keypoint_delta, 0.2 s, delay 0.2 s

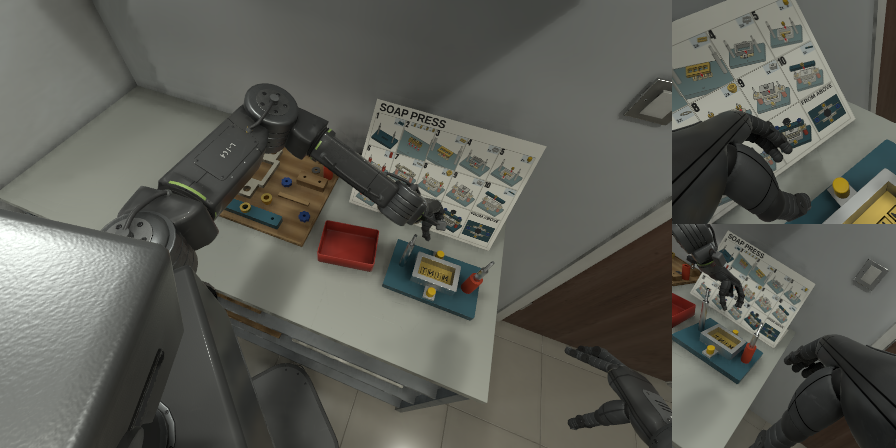R 375 503 52, -21 96 19, 31 -12 94, 81, tips 13 -10 103, 18 89 104, 3 90 105, -11 90 102, -24 88 86. L 262 634 410, 32 93 -18, -54 2 -84, 42, tips 13 -12 104, 20 -66 105, 5 -66 105, -8 -34 55, -18 -33 50. Base. Camera 753, 3 83 55, 100 -4 0

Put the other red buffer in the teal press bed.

R500500500t500500500 L400502570534497514498498530t499500500i500500500m500500500l500500500 B500500500
